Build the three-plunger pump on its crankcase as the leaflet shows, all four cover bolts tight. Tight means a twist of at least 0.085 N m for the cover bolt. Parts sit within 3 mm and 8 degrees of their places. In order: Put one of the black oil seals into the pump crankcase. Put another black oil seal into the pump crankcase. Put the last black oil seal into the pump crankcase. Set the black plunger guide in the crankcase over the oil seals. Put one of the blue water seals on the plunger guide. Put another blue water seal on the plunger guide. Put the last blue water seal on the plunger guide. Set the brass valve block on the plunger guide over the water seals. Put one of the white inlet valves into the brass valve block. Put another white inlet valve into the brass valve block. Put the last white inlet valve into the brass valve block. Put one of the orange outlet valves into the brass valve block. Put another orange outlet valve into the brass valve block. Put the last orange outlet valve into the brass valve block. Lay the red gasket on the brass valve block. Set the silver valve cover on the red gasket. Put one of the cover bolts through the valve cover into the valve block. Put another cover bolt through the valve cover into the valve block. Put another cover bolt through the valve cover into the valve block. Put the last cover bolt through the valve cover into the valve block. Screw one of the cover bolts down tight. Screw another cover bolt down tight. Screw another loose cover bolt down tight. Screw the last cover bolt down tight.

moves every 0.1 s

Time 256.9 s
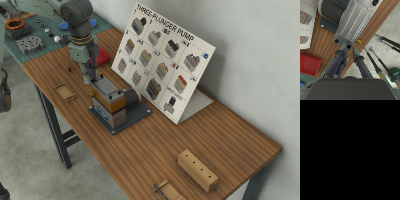C544 R447670452500600501461501408015e367618491

R510500500
R507500507
R501500510
R492500510
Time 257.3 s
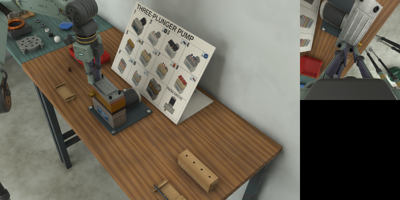C544 R449670452499600499460499408015e368619491

R488500510
R489500507
R497500500e497497498
R505501492e507494499
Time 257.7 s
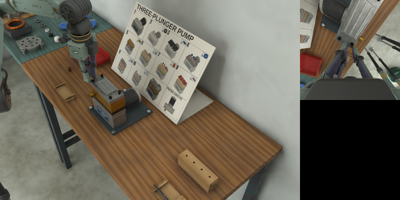C544 R446670454500600500461500408014e364621491

R506500493
hold
hold
hold
